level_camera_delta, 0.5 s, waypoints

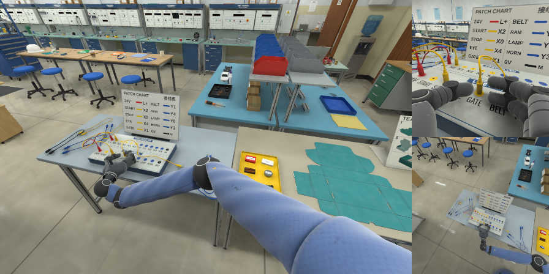R -475 677 696, -11 17 98, 99 0 11, 23, tips 0 -23 159, 15 21 160, -15 24 160. Base. Head -5 38. Camera 750, 0 62 78, 100 0 0

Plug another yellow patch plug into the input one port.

R508321409479498495499t500500500i500500500m500498500 B500500500
